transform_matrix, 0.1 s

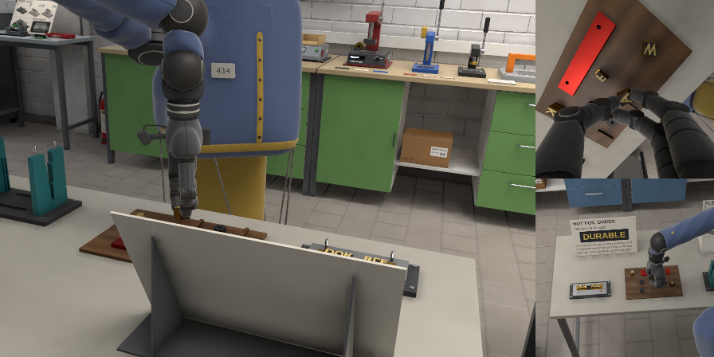R 638 -216 945, 0 0 -100, -100 1 0, 2, tips 0 -20 176, 15 17 180, -15 -7 164. Base. Camera 1599 -323 1358, -90 26 -35, 26 97 4
matrix: -0.013 -1.000 0.004 0.638 -1.000 0.013 0.004 -0.216 -0.004 -0.004 -1.000 0.945; gripper: 0.002; thumb: 0.000 -0.020 0.176; index: 0.015 0.017 0.180; middle: -0.015 -0.007 0.164
base: 0.000 0.000 0.000

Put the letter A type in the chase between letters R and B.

matrix: -0.109 -0.994 -0.013 0.657 -0.994 0.109 0.002 -0.191 -0.001 0.013 -1.000 0.953; gripper: 0.000; thumb: 0.000 -0.017 0.175; index: 0.015 0.012 0.179; middle: -0.015 -0.008 0.164
base: 0.000 0.000 0.001
